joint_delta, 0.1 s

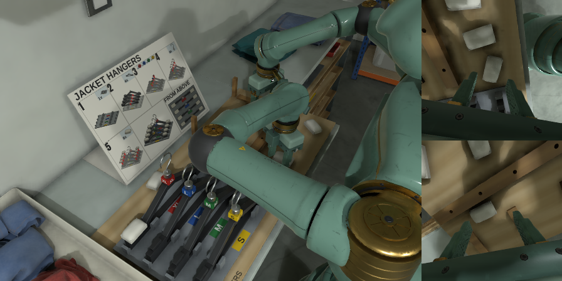R joints 99 54 -101 103 115 -94 -84, 490 -279 93, 0 0 -100, 31 95 0, 72. L joints 95 -5 -100 98 114 -98 16, 348 -95 83, 0 1 -100, -89 46 0, 50. Torso joints 289. Base. Camera 132 580 807, 40 -60 -69, -84 -54 -1

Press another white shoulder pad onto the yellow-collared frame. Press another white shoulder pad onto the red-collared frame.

R467523519487480506345500 L477503488498468513495500 B500500500
